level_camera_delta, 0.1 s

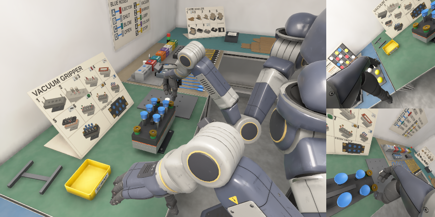R 33 436 721, 0 100 0, -37 -1 93, 35, tips 15 22 125, 24 72 125, 7 72 125, -10 40 66, -21 39 60. L -30 411 248, 0 100 0, 92 0 -40, 96, tips 15 12 123, 21 -106 124, 4 -106 125, -13 -107 122, -28 -104 102. Base. Camera 1411, 0 57 82, 100 0 0

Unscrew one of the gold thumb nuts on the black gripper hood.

R500505501500516500501t500499500i500500500m500500500r500500500l501499500 L500500500 B500500500
